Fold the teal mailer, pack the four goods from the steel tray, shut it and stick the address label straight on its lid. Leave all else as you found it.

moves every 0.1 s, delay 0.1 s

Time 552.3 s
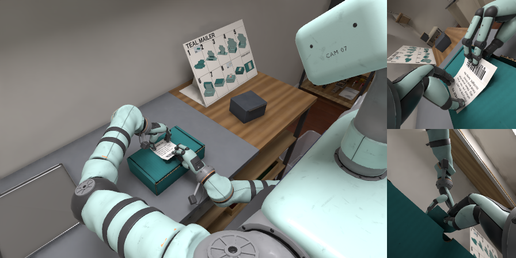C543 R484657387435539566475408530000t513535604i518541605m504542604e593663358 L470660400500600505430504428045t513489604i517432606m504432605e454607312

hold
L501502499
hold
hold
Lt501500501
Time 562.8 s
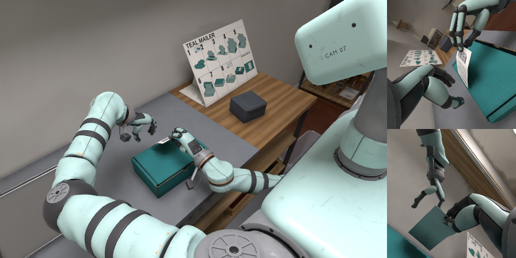C543 R482641389435539566475408530000t513533603i518541604m503540604e589662357 L458645395492599511427502431033t513484604i517437606m504439605e447599305

R503503498 Lt500496500m500503500
R503503498 Lt500496500
R503503498 Li500503499m500501500
R503503498 Lt501490498i500507498m500503499
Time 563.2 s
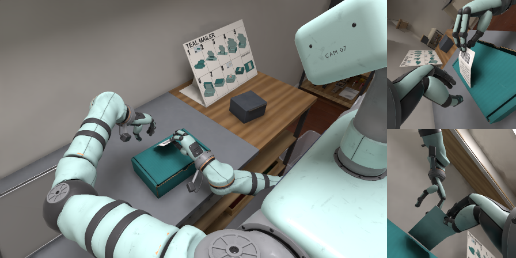C543 R483643388435539566475408530000t513533603i518541604m503540604e591663357 L458644395492599511427502431026t513480605i517442605m504442605e447599305

R503503499 Lt500498500i500501500m500501500
R503504498 Lt500501500i500498500m500500501
R503504497 L504500500i500496501m500499501
R503503497 L506502500499501499500
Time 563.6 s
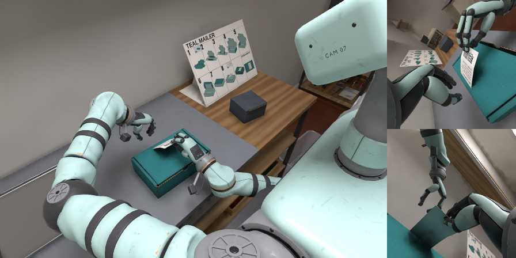C543 R484645388435539566475408530000t513533603i518541604m503540604e592663356 L459645395492599511427502431023t513478604i517443605m504443606e447599305

R504503496 L507503501498501499500
R504504496 L507504502498500499500
R503505497 L508504501498500498500
R502504498 L509504501498501498500
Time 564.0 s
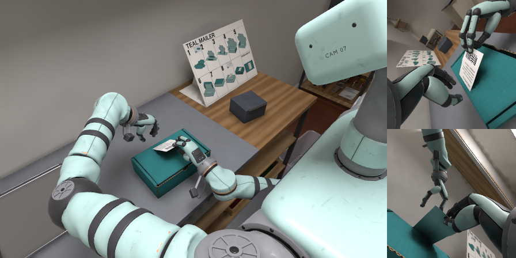C543 R485647386435539566475408530000t513533603i518541604m503540604e593663356 L462647396495600508427502432024t513479604i517442605m504443606e448600307

R503504498 L509505501498501498500
R503504498e502500504 L509505501498500498500
R503504497 L510505501498500498500
R502504497m501491494 L510504501498501498500
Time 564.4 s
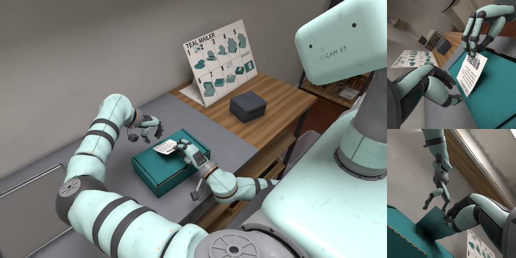C543 R486649385435539566475408530000t513533603i518541604m503540604e594663356 L465650397498600505426502433024t513479604i517442605m504443606e450602309

R502504498 L509504501498501498500
R502503499 L508504501498500498500
R502503499m499493496 L508504501498500499500
R502503498 L508504501498501499500
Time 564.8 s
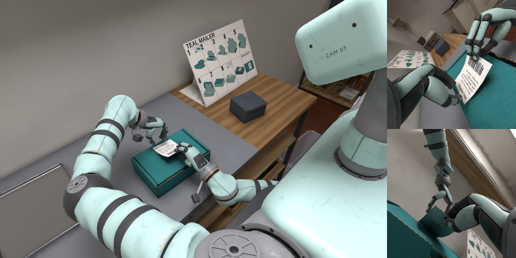C543 R486652385435539566475408530000t513533603i518541604m505540603e595663356 L469652397501600501426502433024t513479604i517442605m504443606e452603311

R502503498 L508504501498501498500
R502502499m502491494 L507503501
L503501500499500500500
hold
